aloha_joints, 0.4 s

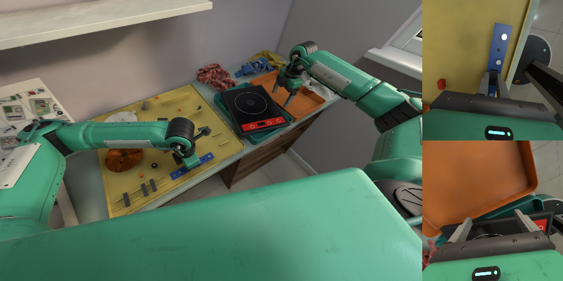R joints 68 61 -65 86 -101 94 108, 619 -470 885, 0 0 -100, -100 -7 0, 100. L joints 72 23 -90 127 -107 95 34, 363 22 839, 0 0 -100, -94 -34 0, 17. Torso joints 580. Base. Camera 125 -16 1358, 54 -11 -83, -20 -98 0
[1.258, 0.397, -1.565, 2.221, -1.871, 1.654, 0.588, 0.15, 1.184, 1.070, -1.132, 1.510, -1.758, 1.648, 1.893, 0.91, 0.580, 0.000, 0.000, 0.000]

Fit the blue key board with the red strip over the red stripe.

[1.320, 0.506, -1.500, 2.293, -1.761, 1.678, 0.555, 0.00, 1.183, 1.069, -1.133, 1.512, -1.759, 1.647, 1.895, 0.91, 0.581, 0.000, 0.000, 0.000]
